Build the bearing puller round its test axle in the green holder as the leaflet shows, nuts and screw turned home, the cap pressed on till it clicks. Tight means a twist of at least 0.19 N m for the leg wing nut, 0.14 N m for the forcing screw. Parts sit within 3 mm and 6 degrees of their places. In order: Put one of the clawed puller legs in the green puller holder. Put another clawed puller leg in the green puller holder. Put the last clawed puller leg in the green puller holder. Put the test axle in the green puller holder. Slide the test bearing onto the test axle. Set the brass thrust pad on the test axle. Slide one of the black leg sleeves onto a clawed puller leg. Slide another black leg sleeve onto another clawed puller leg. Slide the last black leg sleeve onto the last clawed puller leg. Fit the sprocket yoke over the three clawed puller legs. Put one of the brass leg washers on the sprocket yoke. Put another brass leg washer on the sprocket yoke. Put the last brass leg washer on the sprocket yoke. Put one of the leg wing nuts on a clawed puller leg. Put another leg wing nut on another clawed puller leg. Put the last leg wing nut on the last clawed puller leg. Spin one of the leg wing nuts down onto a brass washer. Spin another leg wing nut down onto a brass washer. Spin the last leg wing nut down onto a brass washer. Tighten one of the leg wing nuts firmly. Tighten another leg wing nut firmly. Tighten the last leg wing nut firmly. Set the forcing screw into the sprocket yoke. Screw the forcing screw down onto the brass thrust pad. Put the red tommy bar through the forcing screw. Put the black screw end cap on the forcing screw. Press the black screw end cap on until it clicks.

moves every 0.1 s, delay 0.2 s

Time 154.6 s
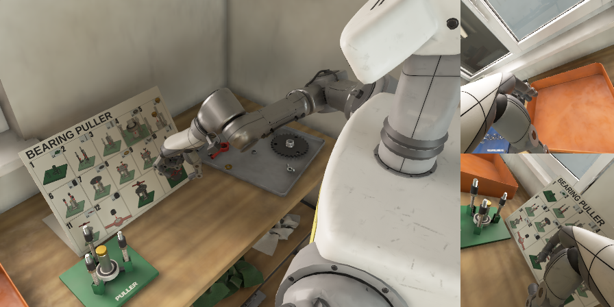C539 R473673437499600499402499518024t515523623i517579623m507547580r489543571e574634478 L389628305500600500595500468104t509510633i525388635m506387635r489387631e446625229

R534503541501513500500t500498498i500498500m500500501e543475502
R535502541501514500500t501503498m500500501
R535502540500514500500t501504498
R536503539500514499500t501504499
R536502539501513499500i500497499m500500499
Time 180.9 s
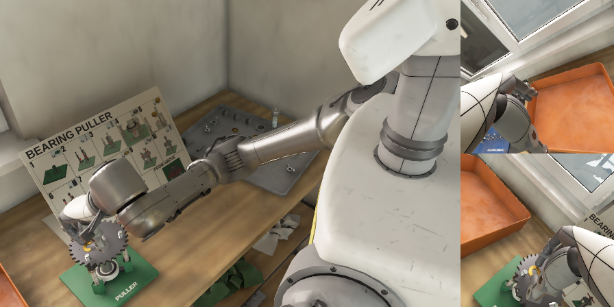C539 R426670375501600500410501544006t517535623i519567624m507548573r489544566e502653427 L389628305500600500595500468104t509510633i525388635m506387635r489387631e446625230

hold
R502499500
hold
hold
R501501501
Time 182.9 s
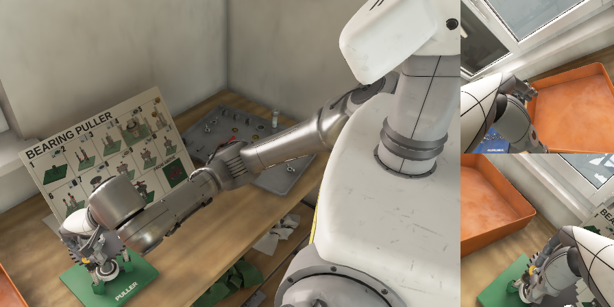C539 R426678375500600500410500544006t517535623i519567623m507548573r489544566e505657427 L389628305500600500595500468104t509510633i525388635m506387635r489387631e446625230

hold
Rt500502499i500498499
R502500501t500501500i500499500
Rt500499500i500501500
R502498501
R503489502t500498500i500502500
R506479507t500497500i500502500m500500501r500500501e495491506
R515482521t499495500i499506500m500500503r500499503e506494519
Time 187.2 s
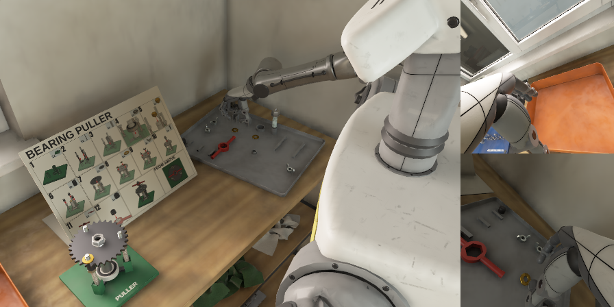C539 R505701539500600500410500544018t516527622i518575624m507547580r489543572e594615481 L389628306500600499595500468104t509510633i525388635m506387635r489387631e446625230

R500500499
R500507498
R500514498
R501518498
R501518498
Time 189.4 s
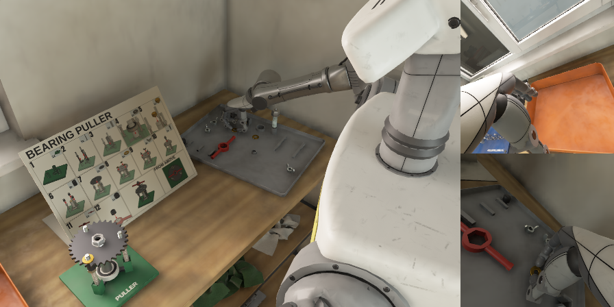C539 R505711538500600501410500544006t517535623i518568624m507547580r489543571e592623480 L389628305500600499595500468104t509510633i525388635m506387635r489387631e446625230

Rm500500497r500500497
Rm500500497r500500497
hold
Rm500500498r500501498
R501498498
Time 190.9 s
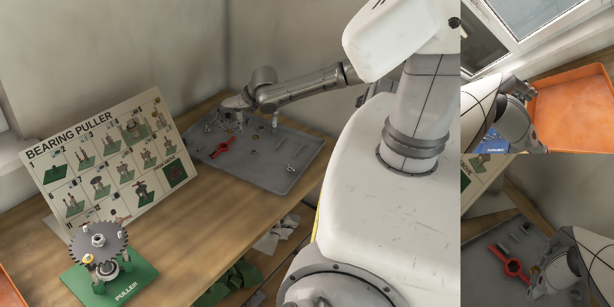C539 R499698513500600501408500538006t517535622i519568624m507547573r489545565e603617478 L389628305500600499595500468104t509510633i525388635m506387635r489387631e446625230

R486490446499496500500e497511498
R485490446499496500500e493512499
R482490447499496500500e489517499
R480490450499497500500e482521499
R477490451500497500500e475524499
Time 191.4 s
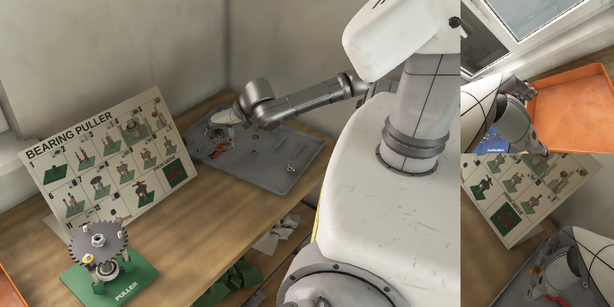C539 R492692484500600501405500532006t517535622i519568624m507547573r489545565e602624477 L389628305500600499595500468104t509510633i525388635m506387635r489387631e446625230

R474489452500496500500
R472489452499496500500
R471489453499496500500
R470490455500496500500
R468489456500496500500
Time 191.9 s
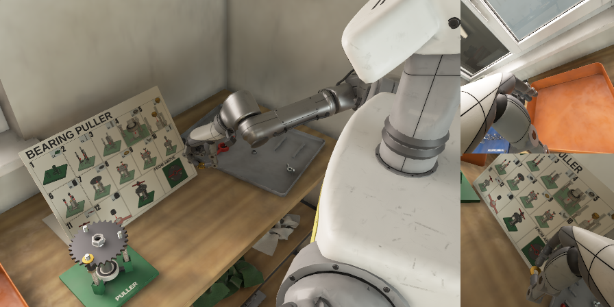C539 R478687457500600501403500526006t517535622i519568624m507547573r489545565e586638475 L389628305500600499595500468104t509510633i525388635m506387635r489387631e446625230

R467489457499496500500
R466489458499496500500
R465489459500496500500
R464489460500497500500e445509485
R464490461500497500500e446505483
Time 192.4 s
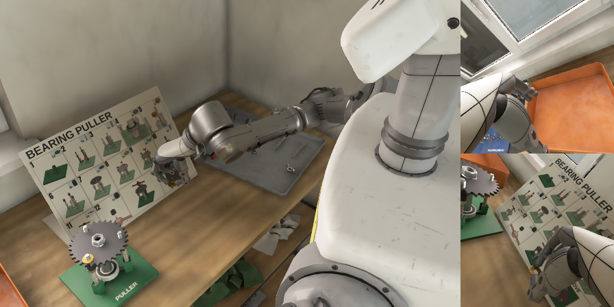C539 R459682433500600500402500519006t517535622i519568624m507547573r489545565e558648469 L389628305500600499595500468104t509510633i525388635m506387635r489387631e446625230

R464489461500496501500e448504480
R463489461500496501500e449502478
R462489462500496501500e450499476
R463489464500497501500e453496475
R465490467499497501500
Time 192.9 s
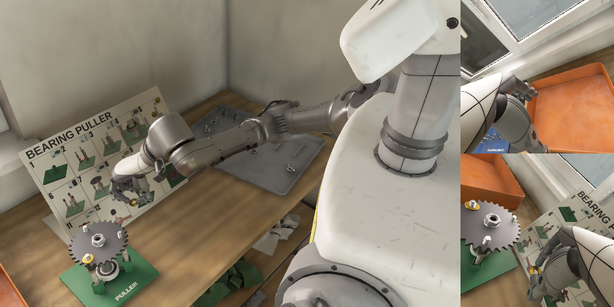C539 R438676412500600501401500512006t517535622i519568624m507547573r489545565e529650458 L389628305500600499595500468104t509510633i525388635m506387635r489387631e446625229

R470491472499497501500
R477493478
R483495484500498501500
R489496490
hold
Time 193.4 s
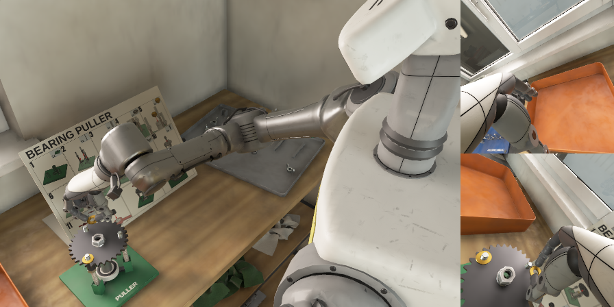C539 R421672396500600501400500507006t517535622i519568624m507547573r489545565e512647447 L389628305500600500595500468104t509510633i525388635m506387635r489387631e446625229

hold
hold
hold
R501500501
R501501501
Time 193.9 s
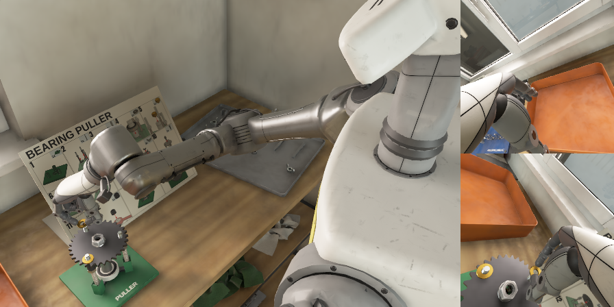C539 R419672394500600501400500506006t517535622i519568624m507547573r489545565e511647446 L389628305500600500595500468104t509510633i525388635m506387635r489387631e446625229

R502502502
R502503502
R502503502
R502503502
R502503502
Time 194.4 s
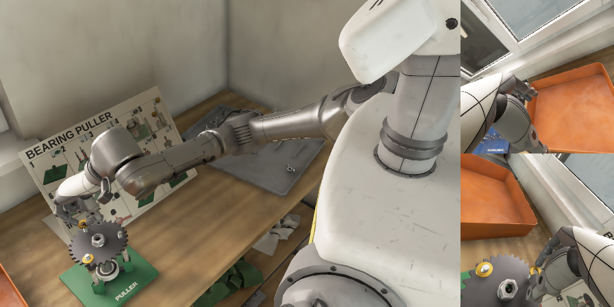C539 R419673394500600501400500506006t517535622i519568624m507547573r489545565e511647446 L389628305500600500595500468104t509510633i525388635m506387635r489387631e446625229

R501504501
R501504500
R502504500
R502505500
R501505501
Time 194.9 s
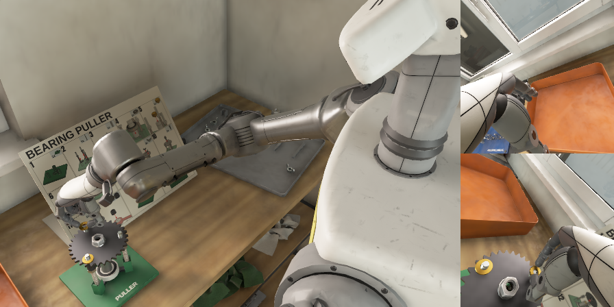C539 R419675395500600501400500506006t517535622i519568624m507547573r489545565e512648446 L389628305500600500595500468104t509510633i525388635m506387635r489387631e446625229

R501504501
R502504501
R501503501
R501501500
hold
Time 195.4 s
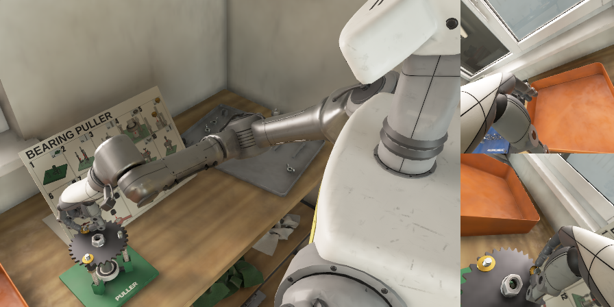C539 R419678395500600501400500506006t517535622i519567624m507547573r489545565e513650446 L389628305500600500595500468104t509510633i525388635m506387635r489387631e446625229

hold
Rt501503500
Rt500501500i500499500
Rt500500499i500501500
R502498501t500499500
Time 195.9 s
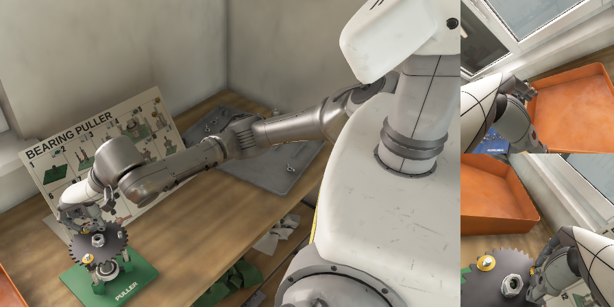C539 R419678395500600501400500506006t517535622i519567624m507547573r489545565e513650446 L389628305500600500595500468104t509510633i525388635m506387635r489387631e446625229

R503489503500501500500t500499500i500502500
R507480508500502500500t500497500i500502500m500500501r500500501
R517483521500504500500t499494500i499505500m500500504r500499503e511493517
R528492534500506500500t499493500i499506500m500500505r500499505e525497524
R533501540500507500500t499495500m500500505
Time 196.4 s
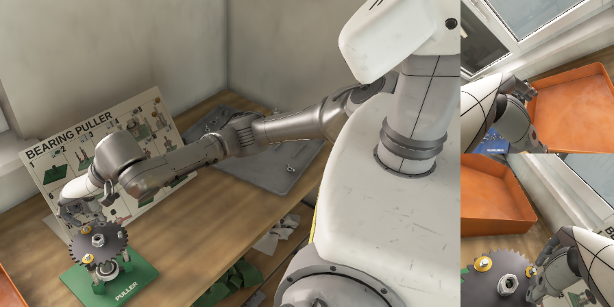C539 R421673397500600501400499509009t517533622i519569624m507547574r489544566e515648450 L389628305500600500595500468104t509510633i525388635m506387635r489387631e446625229

R534506542500507499500r500500503
R534509543500507499500
R534510542500507500500
R535510542500507500500
R534509542500507499500e543495519
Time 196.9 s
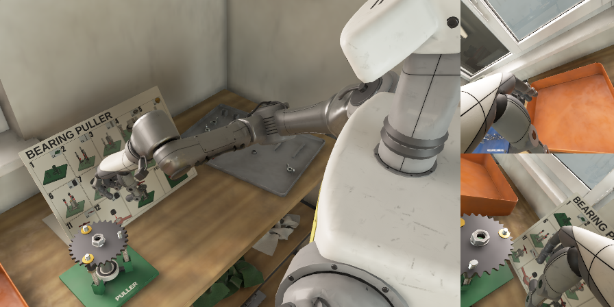C539 R438675420500600501402499522018t516527622i518575624m507547580r489544571e538650462 L389628305500600500595500468104t509510633i525388635m506387635r489387631e446625229

R534509542500507499500e543492518
R534510542500507500500
R534509542500507500500
R534509542500507499500
R533509542500507499500
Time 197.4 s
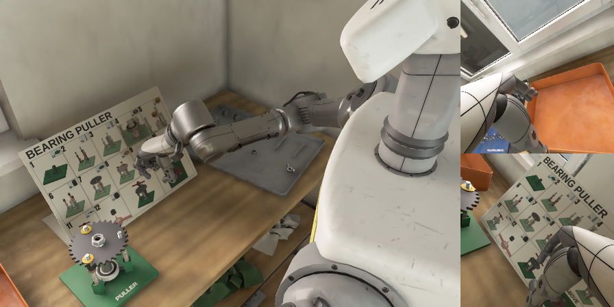C539 R457681443499600500406499535018t516527622i518575624m507547580r489544571e563647471 L389628305500600500595500468104t509510633i525388635m506387635r489387631e446625229

R533509542500507500500
R534510542501508500500e540485505
R534510542501508500500e537483504
R534509541500507500500
R534509541500507500500
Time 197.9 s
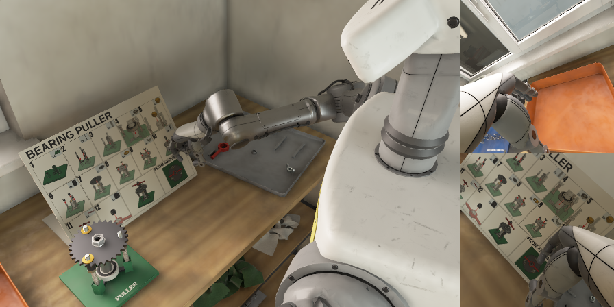C539 R475686466500600500412500547018t516527622i518575624m507547580r489544571e586638475 L389628305500600500595500468104t509510633i525388635m506387635r489387631e446625229

R533509541500507500500
R533509541501507500500
R534510541501507500500
R534510541500507500500
R534509541500507500500
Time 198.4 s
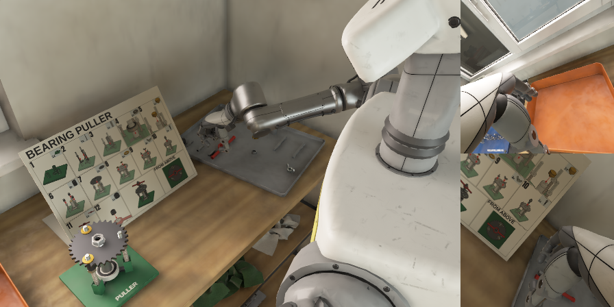C539 R493692490500600500419500558018t516527622i518575624m507547580r489544571e604629474 L389628305500600500595500468104t509510633i525388635m506387635r489387631e446625230

R533509541501508500500e514487499
R533509541501508500500e512488499
R533508541501507500500e511491498
R532508538500506500500
R529507534500506500500
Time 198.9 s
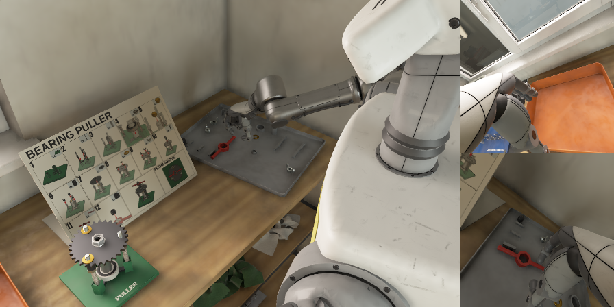C539 R511697513500600500428500569018t516527622i518575624m507547580r489544571e613622473 L389628305500600500595500468104t509510633i525388635m506387635r489387631e446625230

R522505527501505500500
R516503518501504499500
R509501509
hold
hold
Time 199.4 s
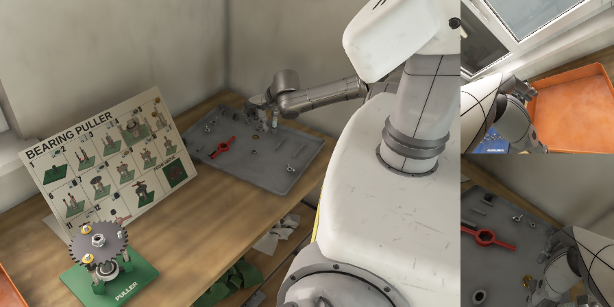C539 R523701528500600499434501575018t516527622i518575624m507547580r489544571e615620473 L389628306500600499595500468104t509510633i525388635m506387635r489387631e446625230

hold
hold
hold
R500499498
R499498497
hold
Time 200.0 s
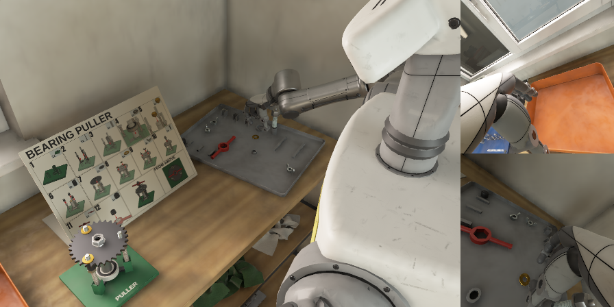C539 R523701528500600500434501575018t516527622i518575624m507547580r489544571e615620472 L389628306500600499595500468104t509510633i525388635m506387635r489387631e446625230

hold
hold
R501507499
R502515499
R502519499501500501500
R501520499
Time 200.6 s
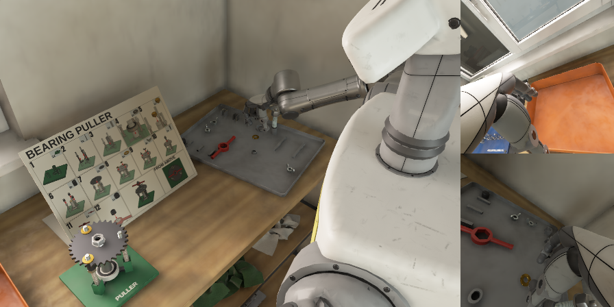C539 R523703528501600500434501575018t516527622i518575624m507547580r489544571e614623472 L389628305500600499595500468104t509510633i525388635m506387635r489387631e446625230

R501516499
R501510499
R500504498
hold
hold
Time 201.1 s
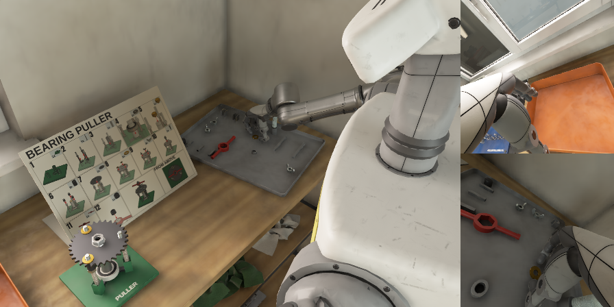C539 R523712528500600500434499575018t516527622i518574623m507547580r489544571e613630470 L389628305500600499595500468104t509510633i525388635m506387635r489387631e446625230

hold
Rt501503500i500497500
Rt501505500i500496500
hold
R501500499t501504500i501496500
Rt501504500i501496501
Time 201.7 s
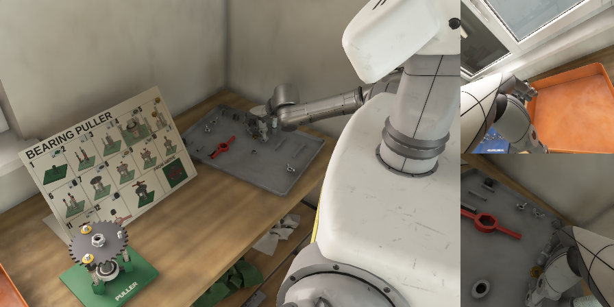C539 R523712528499600501434499575012t516530622i518571623m507547580r489544571e613630470 L389628305500600499595500468104t509510633i525388635m506387635r489387631e446625230

Rt500504500i500496501
Rt501504501i500496501
Rt501504500i500496500
Rt500501499i500499499
Rt500503498i500497498m500500498r500500498
Rm500500496r500500497
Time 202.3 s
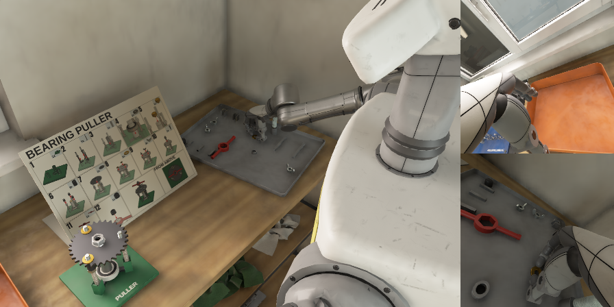C539 R523711528499600501434499575006t517535623i518567624m507547580r489544571e613630470 L389628305500600500595500468104t509510633i525388635m506387635r489387631e446625230

Rt500504499r500500497
Rm500500497r500500497
hold
R501497499m500500498r500501498
R501491499
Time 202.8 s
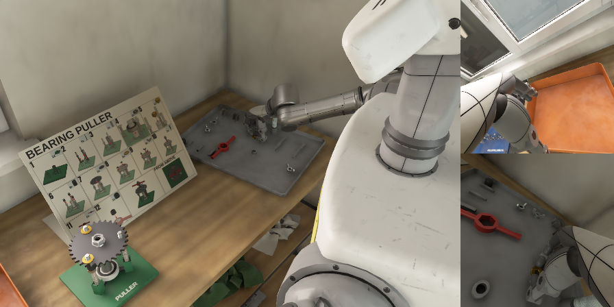C539 R523712528499600501434499575007t517534622i518568623m507547575r489544567e613630470 L389628305500600499595500468104t509510633i525388635m506387635r489387631e446625230

R499482497
R496473492
R490472482
R482477468
R476481459
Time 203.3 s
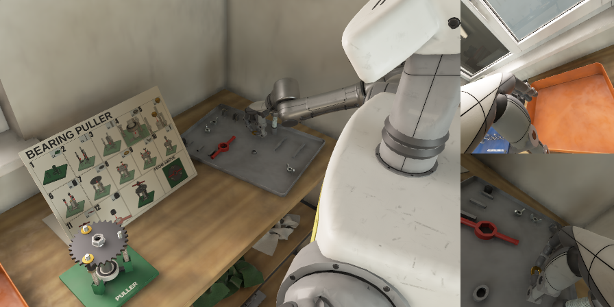C539 R522703526500600501434499575007t517535622i518568623m507547574r489545565e615624471 L389628306500600499595500468104t509510633i525388635m506387635r489387631e446625230

R474486456e491507502
R473489455
R473491455
R473490455
R474490455
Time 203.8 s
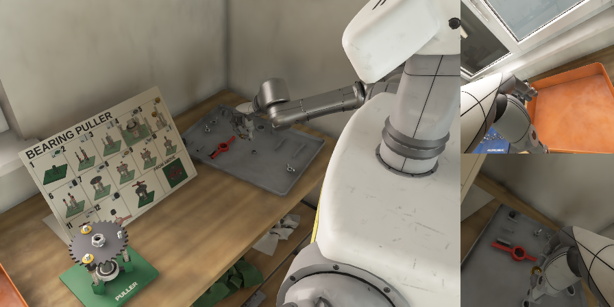C539 R508695503499600501434499575006t517535622i518568623m507547574r489545565e611630471 L389628305500600499595500468104t509510633i525388635m506387635r489387631e446625230

R474490455
R473490455e470521501
R473490455e466521500
R473490456e463523498
R473490456e459524496
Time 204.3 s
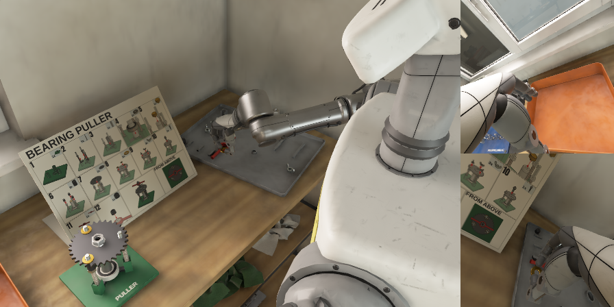C539 R493690479499600501434499575006t517535622i518568623m507547574r489545565e597642470 L389628305500600499595500468104t509510633i525388635m506387635r489387631e446625230

R474490455e457524494
R474490455e454523491
R474491456e452521489
R474491456e450519486
R473490455e448517483
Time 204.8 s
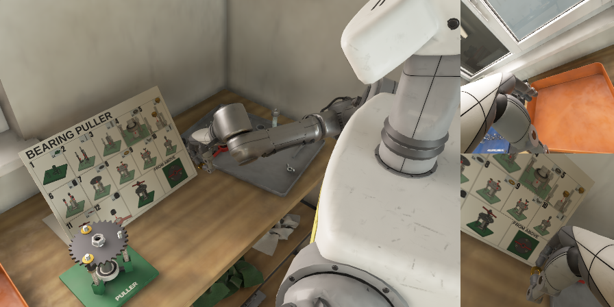C539 R478685454499600501434499575006t517535622i518568623m507547574r489545565e574654466 L389628305500600499595500468104t509510633i525388635m506387635r489387631e446625230

R473490456e448514481
R474490455e448512478
R475490456e449510476
R474490456e450507474
R473490455499500500500e446485490
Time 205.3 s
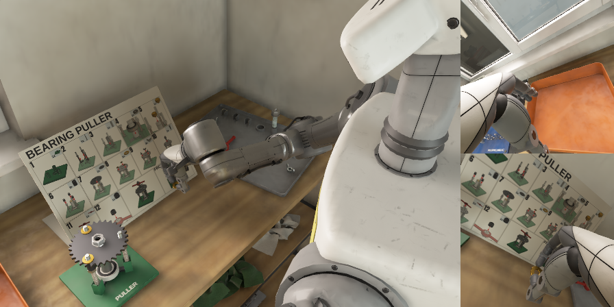C539 R463680430500600501434499575006t517535622i518568623m507547574r489545565e546662455 L389628305500600499595500468104t509510633i525388635m506387635r489387631e446625230

R473490455e441457509
R475490458e441448509
R476490460e446455498
R479490463e454465489
R482492468e464475485
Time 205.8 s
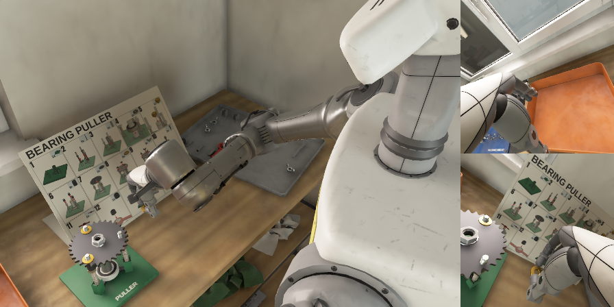C539 R448675405499600501434499575006t517535622i518568623m507547574r489545565e515644452 L389628305500600499595500468104t509510633i525388635m506387635r489387631e446625229

R486493475e474483485
R491495483e482489488
R495497490e490494493
hold
hold
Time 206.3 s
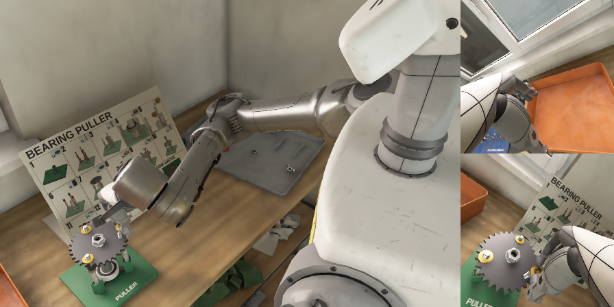C539 R440672390500600501434499575006t517535622i518568623m507547574r489545565e502636446 L389628305500600500595500468104t509510633i525388635m506387635r489387631e446625230

hold
hold
hold
R502499502
hold
hold
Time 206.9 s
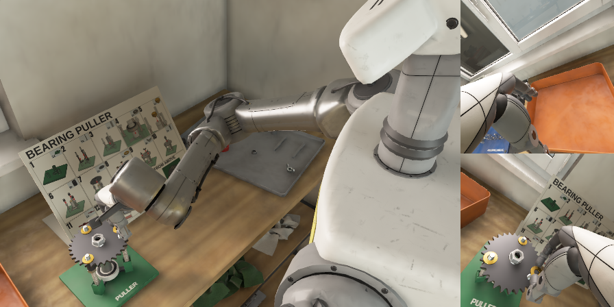C539 R439672390500600500434500575006t517535622i518568623m507547574r489545565e502636446 L389628305500600500595500468104t509510633i525388635m506387635r489387631e446625229

hold
R501501500
R501503500e498495501
R501504500e497491503
R501504501t500504499i501496499m500500499r500500499e497491503
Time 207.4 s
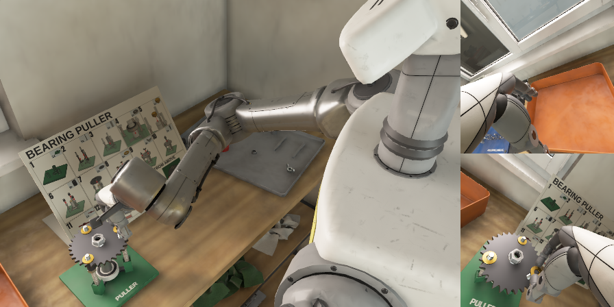C539 R439673390500600500434500575006t517535622i518568623m507547574r489545565e502635446 L389628305500600500595500468104t509510633i525388635m506387635r489387631e446625229

R501504501t500504499e497492503
R501504501t500504499e497492502
R502504501t499503499e498493502
R502504501t499503499e498492502
R502504500t499504499e497492501
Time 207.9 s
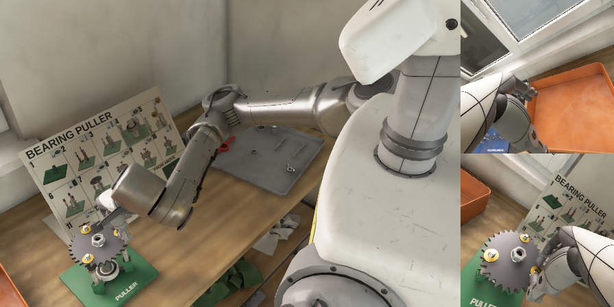C539 R439676390500600500434500575006t517535622i519568624m507547573r489545565e501631448 L389628305500600500595500468104t509510633i525388635m506387635r489387631e446625229

R501504500t499504499e497492501
R501504500t499504499e497493501
R501504501t499504499e497492501
R502503501t499504499e497494500
Rt499504499
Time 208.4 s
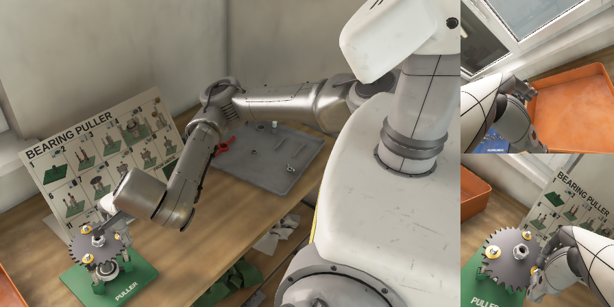C539 R439678390500600500434499575006t517535622i519567624m507547573r489545565e499627449 L389628305500600500595500468104t509510633i525388635m506387635r489387631e446625229

Rt499504498
R501501501t499504498
Rt499504498
Rt500502500i500498500
R502500500t500501500i500500501e497494500
Rt500500501i500501500e496491500
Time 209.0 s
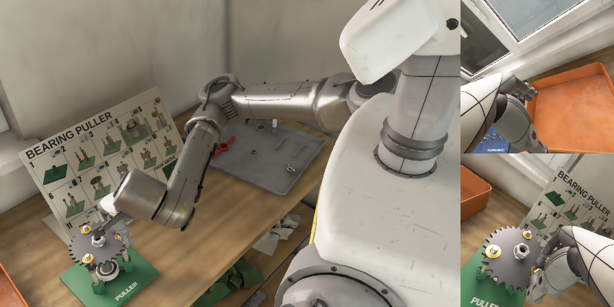C539 R439679390500600500434500575007t517534622i519567623m507547573r489545565e499626449 L389628305500600500595500468104t509510633i525388635m506387635r489387631e446625230

R501500501t500499500i500502500
R502493501t500498500
R502482501500499500500i500502500
R507473508500497500500t499494500i499505500m500500503r500499503
R516469521500494500500t499494500i499506500m500500505r500499504
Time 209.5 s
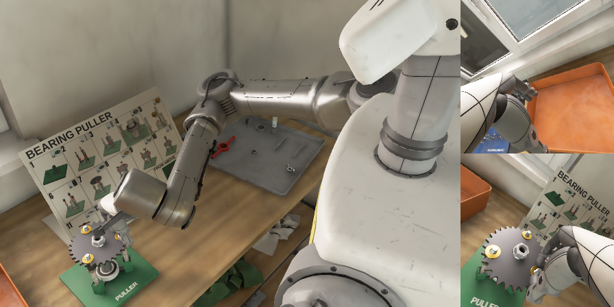C539 R439677390500600500434500575009t517533622i519569623m507547573r489545565e498622450 L389628305500600500595500468104t509510633i525388635m506387635r489387631e446625229

R525476533500492500500m499500506r500499505e529479536
R530491540500491500500e540482541
R533502544500491499500r500500502
R533506545500492499500m500500501r500500501
R532507544500492500500r500500501
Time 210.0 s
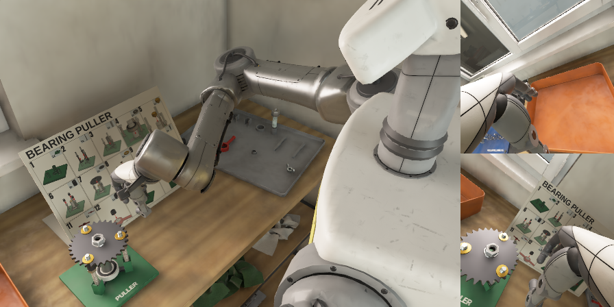C539 R450667406499600500425499566018t516527622i518575623m506547579r490543570e516613469 L389628305500600500595500468104t509510633i525388635m506387635r489387631e446625230

R533507544500492500500e563484531
R532507545500491500500
R530507546499491500500
R529508547499492500500
R526508548500492500500
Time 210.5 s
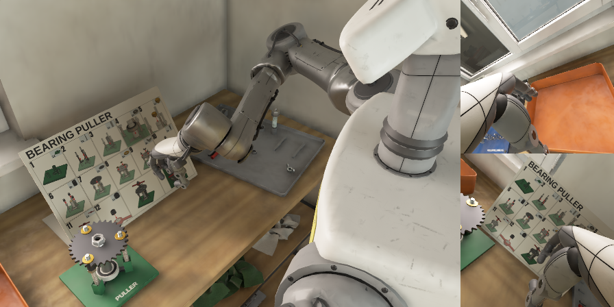C539 R467671430500600500415500552018t516527622i518575623m506547580r489543571e551605485 L389628305500600500595500468104t509510633i525388635m506387635r489387631e446625229

R522507550500492500500e551472504
R520507551500492500500e545473500
R517507551500491500500e537477497
R514508552500491500500e528479497
R511508553499492501500
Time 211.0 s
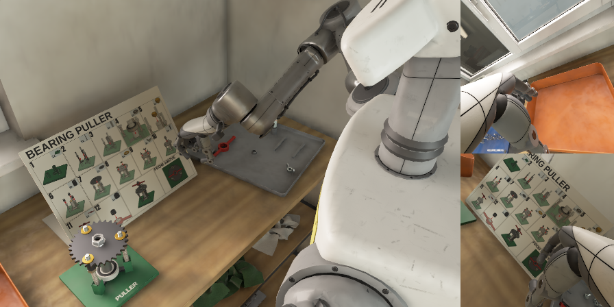C539 R480675457501600500407500538018t516527622i518575623m506547580r489543571e579591486 L389628305500600500595500468104t509510633i525388635m506387635r489387631e446625229

R508507554499492501500
R505507553500492500500
R502507554500492500500
R500506551500492500500
R498506548501492500500
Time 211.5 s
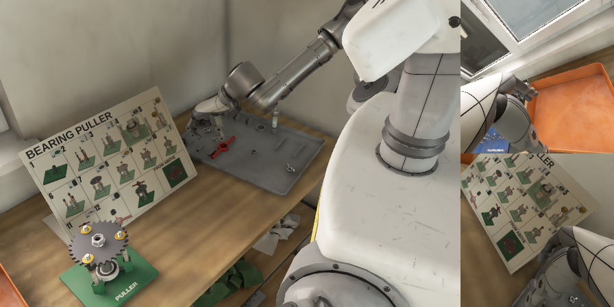C539 R484680487501600500402501522018t516527622i518575623m506547580r489543571e584584485 L389628305500600500595500468104t509510633i525388635m506387635r489387631e446625230

R498505544501493501500e469486502
R498503536501495500500e467485501
R499500529502497500500
R500501524501496499500
R500503525501495499500
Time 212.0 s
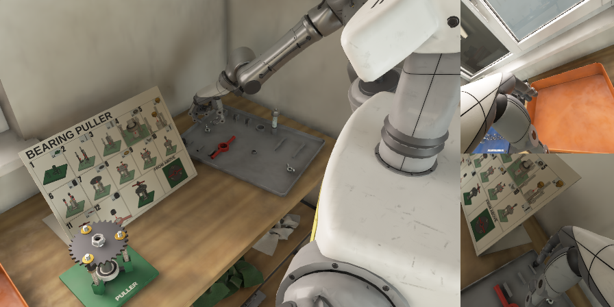C539 R482683511499600499400499509018t516527622i518575623m506547580r489543571e572578486 L389628306500600499595500468104t509510633i525388635m506387635r489387631e446625230

R498508534500494499500
R497514544500493499500
R497523539500492500500
R499530530501492500500
R501529518501494500500
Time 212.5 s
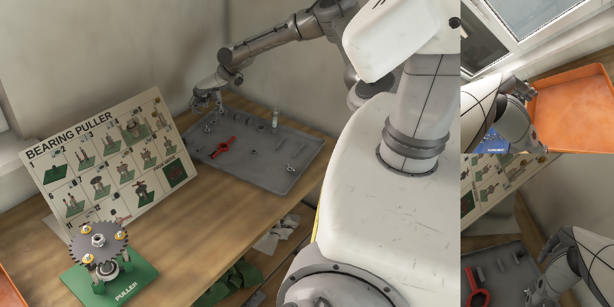C539 R481689530500600499400500498018t516527622i518575623m506547580r489543571e564597487 L389628305500600499595500468104t509510633i525388635m506387635r489387631e446625229

R502523507501496500500
R502512501
hold
hold
hold
